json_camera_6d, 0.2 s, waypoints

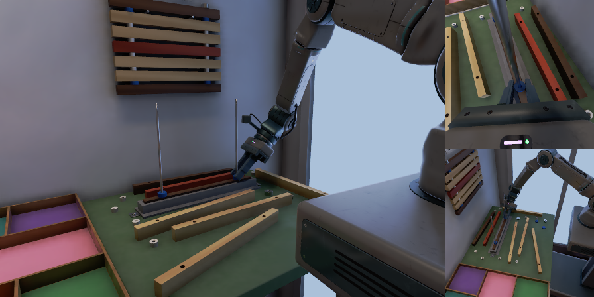R 43 77 892, -63 78 -4, -32 -20 93, 23. Base. Camera 315, -1 -98 -21
{"arm": {"position": [0.043, 0.077, 0.892], "rotation": [-0.713, -0.594, -0.371, -0.315, -0.202, 0.927], "gripper": 0.023}, "base": [0.000, 0.000, 0.000]}

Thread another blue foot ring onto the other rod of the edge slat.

{"arm": {"position": [0.043, 0.077, 0.892], "rotation": [-0.714, -0.594, -0.371, -0.315, -0.201, 0.928], "gripper": 0.038}, "base": [0.000, 0.000, 0.000]}
